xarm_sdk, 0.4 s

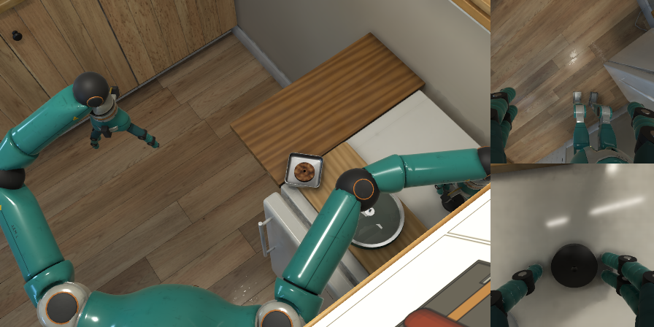R 470 -657 867, 0 0 -100, 79 61 0, 69, tips 0 -44 146, 12 42 147, -12 42 147. L 495 184 1064, 0 0 -100, 0 -100 0, 126, tips 0 75 145, 12 -74 147, -12 -74 147. Base. Camera -41 -253 2141, 42 11 -90, 10 -99 -8
right.set_servo_cartesian([470.2, -656.9, 867.4, 179.9, 0.1, 127.7])
right.set_gripper_position(467)
right.move_thumb(0.0, -44.0, 145.5)
right.move_index(11.5, 42.4, 146.8)
right.move_middle(-11.5, 42.3, 146.6)
left.set_servo_cartesian([495.2, 183.8, 1063.6, 180.0, 0.0, 0.0])
left.set_gripper_position(850)
left.move_thumb(0.0, 75.1, 145.4)
left.move_index(11.5, -74.1, 146.5)
left.move_middle(-11.5, -74.1, 146.5)
base.move(0.0, 0.0, 0.0)

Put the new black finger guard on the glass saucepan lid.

right.set_servo_cartesian([470.4, -656.9, 863.6, 179.9, 0.2, 127.7])
right.set_gripper_position(454)
right.move_thumb(0.0, -39.6, 145.5)
right.move_index(11.5, 38.9, 146.5)
right.move_middle(-11.5, 38.8, 146.5)
left.set_servo_cartesian([495.1, 183.7, 1063.5, 180.0, 0.0, 0.0])
base.move(0.0, -0.1, 0.0)
